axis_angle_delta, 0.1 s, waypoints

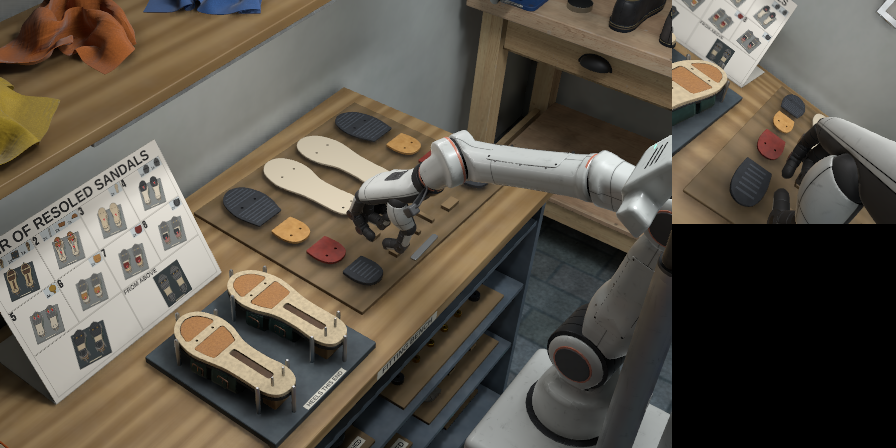R 512 -2 895, 0 2 -100, 100 -1 0, 7, tips 25 46 155, 25 87 157, 9 61 105, -14 57 94, -30 56 84. Base. Camera -232 1146 2130, 45 -61 -66, -79 -61 2

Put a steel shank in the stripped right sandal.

position: -1.0 -2.9 -0.6; rotation: -0.31 0.34 -0.89 1.6; gripper: 0.5; thumb: 0.0 0.0 -0.1; index: 0.0 0.0 0.0; middle: 0.0 0.0 0.0; ring: 0.0 -0.1 0.0; little: 0.1 -0.1 -0.1
base: 0.0 0.0 0.0
